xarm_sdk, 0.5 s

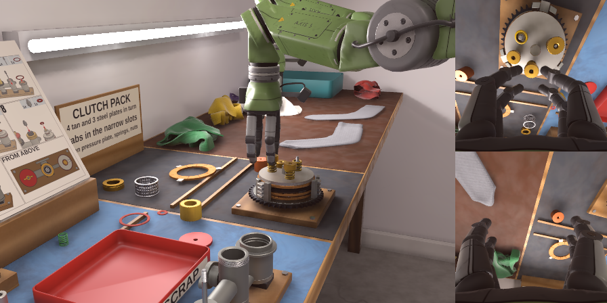R 455 -338 141, 1 0 -100, -12 99 0, 126, tips 18 -74 147, 18 74 147, -18 74 147, -18 -74 147. L 419 -61 106, 0 0 -100, -4 100 0, 28, tips 18 22 147, 18 -22 146, -18 -21 146, -18 21 146. Base. Camera 247 833 391, 25 -92 -29, -96 -26 -1
right.set_servo_cartesian([455.0, -337.9, 140.9, 180.0, 0.3, -173.0])
right.set_gripper_position(850)
right.move_thumb(18.4, -73.8, 146.7)
right.move_index(18.4, 73.7, 146.7)
right.move_middle(-18.4, 73.7, 146.7)
right.move_ring(-18.4, -73.7, 146.7)
left.set_servo_cartesian([418.7, -60.6, 105.7, -179.9, -0.2, -177.4])
left.set_gripper_position(190)
left.move_thumb(18.2, 22.3, 146.8)
left.move_index(18.4, -21.9, 146.4)
left.move_middle(-18.4, -20.9, 146.3)
left.move_ring(-18.4, 21.2, 146.5)
base.move(0.0, 0.0, 0.0)

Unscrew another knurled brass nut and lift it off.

right.set_servo_cartesian([454.7, -337.8, 141.1, 180.0, 0.3, -173.0])
left.set_servo_cartesian([408.8, -76.8, 105.5, -179.8, 0.0, -244.5])
left.set_gripper_position(179)
left.move_thumb(18.2, 20.3, 146.9)
left.move_index(18.4, -21.5, 146.5)
left.move_middle(-18.4, -20.6, 146.8)
left.move_ring(-18.4, 20.4, 146.5)
